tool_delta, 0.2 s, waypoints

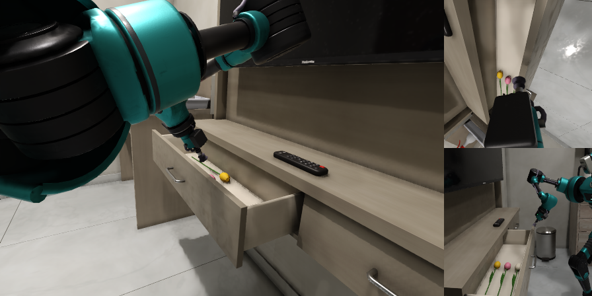R -39 210 586, 47 85 26, -49 49 -72, 40. Camera 398, 1 29 96, 100 -5 0

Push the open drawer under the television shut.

R463549545513505500500
